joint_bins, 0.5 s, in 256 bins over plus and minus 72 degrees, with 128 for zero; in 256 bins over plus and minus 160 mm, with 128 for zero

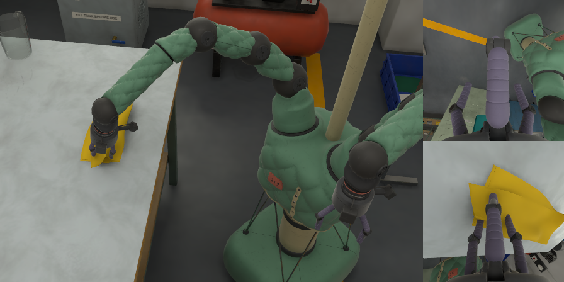R joints 13 37 11 69 -42 62 -10, 620 -420 846, -1 -29 -96, 30 -91 28, 50. L joints 3 -2 -9 119 -21 72 4, 369 302 1045, 0 0 -100, 0 -100 0, 102. Torso joints 95. Camera 1048 569 2027, -46 -50 -73, -77 64 4

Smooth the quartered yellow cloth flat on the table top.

131 139 122 114 139 143 115 140 128 128 128 128 128 128 128 255 128
